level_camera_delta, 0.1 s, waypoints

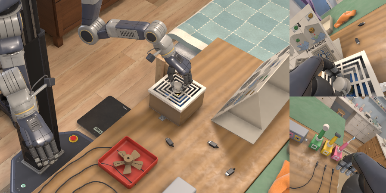R -264 1161 861, 0 100 0, 61 0 -79, 62, tips 14 8 125, 21 85 125, 4 86 125, -12 86 122, -28 88 109. L 163 1342 1321, 0 100 -3, -91 1 42, 23, tips 15 -27 124, 24 -67 125, 6 -65 125, -10 -43 56, -22 -41 51. Base. Camera 1465, 2 73 68, 100 -2 0

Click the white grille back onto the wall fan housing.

R500500500500499499501t500500500i500500500m500500500r500501500 L500502500500500500485t502476492i498513496m500510496r500501500l501501501 B500500500
